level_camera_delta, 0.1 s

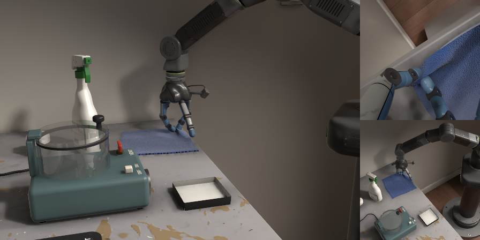R -18 404 1266, 0 100 0, -90 0 -44, 2, tips 0 -7 147, 111 0 132, 0 11 146, -111 0 132. Camera 1145, 0 29 96, 100 1 0

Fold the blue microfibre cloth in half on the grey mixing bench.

R498493499499505502498t500514492i494500505m500480489r506500505
